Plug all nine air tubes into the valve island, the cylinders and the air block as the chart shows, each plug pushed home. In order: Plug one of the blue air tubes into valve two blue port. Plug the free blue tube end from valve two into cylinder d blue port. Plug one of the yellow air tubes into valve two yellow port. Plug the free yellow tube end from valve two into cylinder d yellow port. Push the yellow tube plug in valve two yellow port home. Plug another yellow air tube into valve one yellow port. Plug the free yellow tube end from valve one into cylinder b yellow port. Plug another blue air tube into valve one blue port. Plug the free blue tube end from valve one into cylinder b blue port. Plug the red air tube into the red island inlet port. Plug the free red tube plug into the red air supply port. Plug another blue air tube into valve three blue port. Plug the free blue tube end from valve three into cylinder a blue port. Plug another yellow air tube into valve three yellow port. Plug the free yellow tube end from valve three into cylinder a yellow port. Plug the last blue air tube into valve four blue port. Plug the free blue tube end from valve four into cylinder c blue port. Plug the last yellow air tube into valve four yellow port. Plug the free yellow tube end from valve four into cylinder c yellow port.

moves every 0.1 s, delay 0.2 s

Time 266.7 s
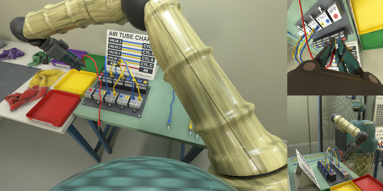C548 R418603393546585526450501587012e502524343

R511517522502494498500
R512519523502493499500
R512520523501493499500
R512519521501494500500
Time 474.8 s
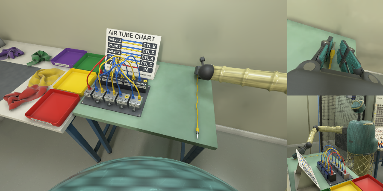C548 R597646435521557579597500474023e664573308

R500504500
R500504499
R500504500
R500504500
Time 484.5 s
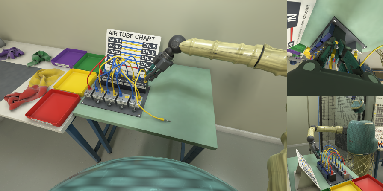C548 R509629399443582491517501402012e639568336

hold
hold
R499501499500499496514
R499501499501499493505
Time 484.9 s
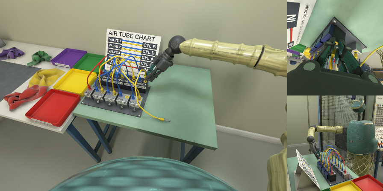C548 R509629399443582491517501402012e639568336

R499499499501500489500
R499497499502500486500
R498496499502500485500
R498496500502500485500
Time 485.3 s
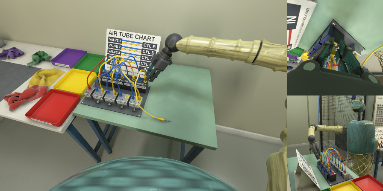C548 R509629399453588492518500402017e636563338

R498497500503500486500
R498498500503500486500
R498498500502500488500e481485509
R499498500501500491500
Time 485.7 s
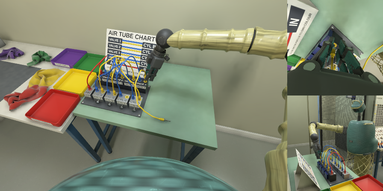C548 R508628399473596495518500402017e628552342

hold
hold
hold
R499500500
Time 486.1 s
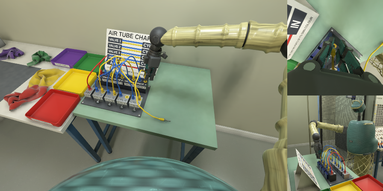C548 R508627399483599497518500402017e622548345

hold
hold
R500500499
R500501499
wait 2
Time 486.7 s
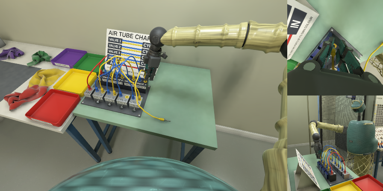C548 R508628399483598497518500402017e622548345

hold
R499500499500500500482
hold
R500500500
hold
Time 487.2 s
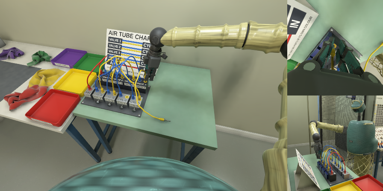C548 R508628399483598497518500402017e622548345

hold
hold
hold
hold
hold
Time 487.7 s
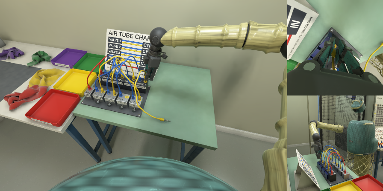C548 R508628399483598497518500402013e622548345

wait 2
R500501499
R500503499
R500506499
R500508500
R500509500
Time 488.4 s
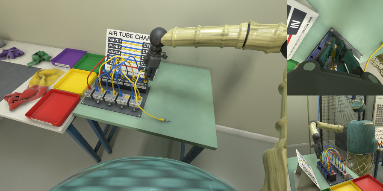C548 R508628399483598497518500402012e622548345

R500509499
R500510499
R499512500
R499514500
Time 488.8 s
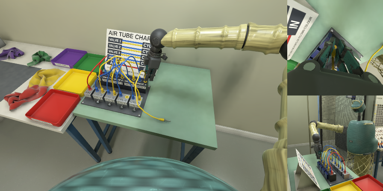C548 R508629399482598497518500402012e622549345

R499512500500500499500
R499509500
R500508500
hold
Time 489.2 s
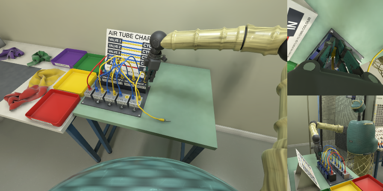C548 R508632399482598497518500402012e622550345

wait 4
R499504500
R499501500
R499498500
R499496500
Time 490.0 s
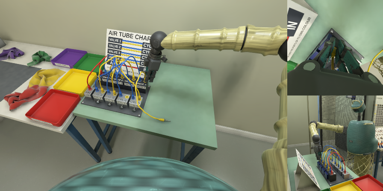C548 R508632399482598497518500402012e622550345

hold
R499496500
hold
hold
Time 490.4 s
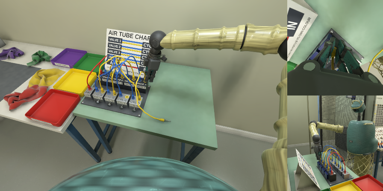C548 R508632399483599497518500402012e621549345

hold
R500496500500500500514
R500497500500500500511
hold
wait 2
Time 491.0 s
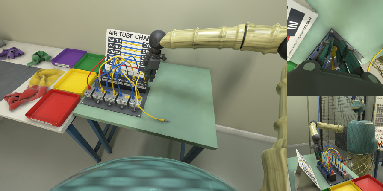C548 R508631399484599497518500402023e621548346

hold
hold
hold
hold
R502496500500500501505
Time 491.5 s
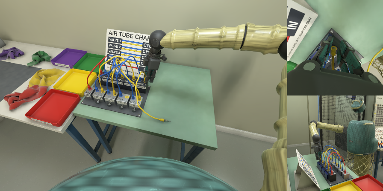C548 R508631399483599497518500402023e621549345

R504491500
R509484501
R514478502500500498497
R519473503501499496500e509487491
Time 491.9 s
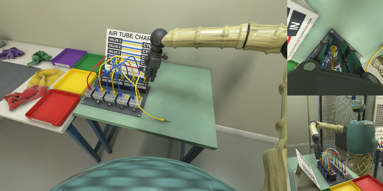C548 R509629399483598497518500402028e622548345

R522472504501497495500
R521477505501491496500
R517482505501485496500
R513488505501482496500
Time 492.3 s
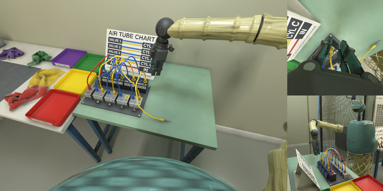C548 R518617401488599498521500402025e626543341

R509490505501482497500
R506492503501482498500
R506493502501482498500
R505495502501482498500e500503501
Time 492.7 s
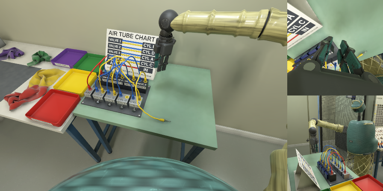C548 R524612403493600497546500411025e627541339

R504496502501482498500
R503497502501482499500
R503496502501482499500
R503497502501482499500
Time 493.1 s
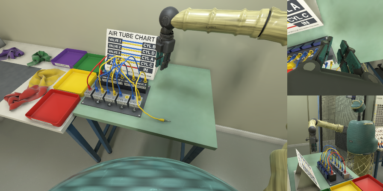C548 R526610404496600497569500428025e627541339

R503497503501483499500
R503498502501483499500
R503498500501482499500
R503498499502482499500
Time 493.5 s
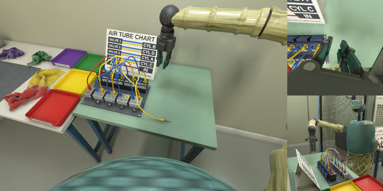C548 R527609405498600497586500449025e627541339

R504498499502482499500e504505498
R504499499502482499500
R504500499502482500500
R505499497502482500500
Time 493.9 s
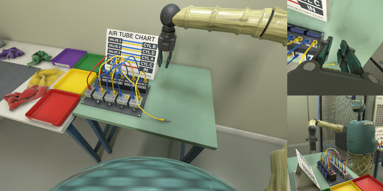C548 R529607405500600500597500474025e629541339

R505499495502483500500
R504499494501483500500
R504500492501482500500
R504501491502482500500
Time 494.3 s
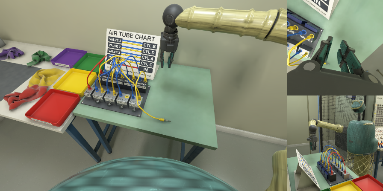C548 R531607404500600503600500501025e631542337

R504500490502482500500
R504500489501482500500e511506494
R504500489501482501500
R504501488501482501500
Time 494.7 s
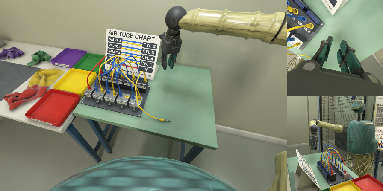C548 R533607399499600505596500529025e635543334

R504500487501482501500
R504500486501482501500
R504501485501482501500
R504501485501483501500
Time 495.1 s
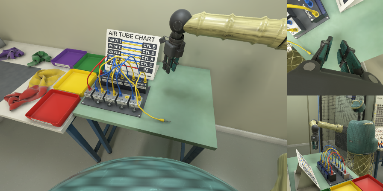C548 R535608394496600506584500554025e641546331

R503501485501482501500
R504501485501482501500e511508491
R504501484501482501500
R504502484500483501500
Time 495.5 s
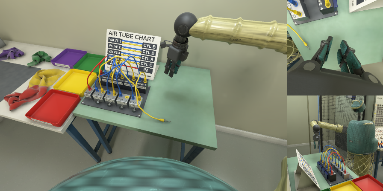C548 R537609387493600507566500575025e646548326

R503502483500482501500
R502501483501482501500
R502500483501482502500
R502501483500482502500
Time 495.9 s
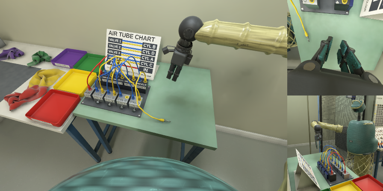C548 R538610380489599505544500590025e651551322

R503501483500482501500e509509492
R503501484500482501500
R502502486499483502500
R501502486499483502500
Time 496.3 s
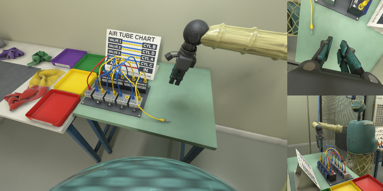C548 R540610373486599503517499598025e655554318

R501502486500482502500
R501502486500482502500
R501502487499482501500
R501502487499482501500
